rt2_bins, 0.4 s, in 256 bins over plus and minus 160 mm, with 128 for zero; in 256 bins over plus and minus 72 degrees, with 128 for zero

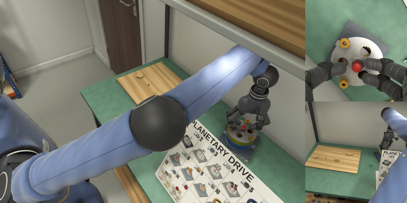R 890 -420 106, 0 0 -100, -80 60 0, 29, tips 0 -29 165, 15 22 160, -15 22 160. Base. Camera 293 -747 844, 34 62 -71, 87 -49 -2

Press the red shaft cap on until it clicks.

0 127 128 122 128 128 128 214 128 129 126 128 128 128 128 128 128 128 128 128
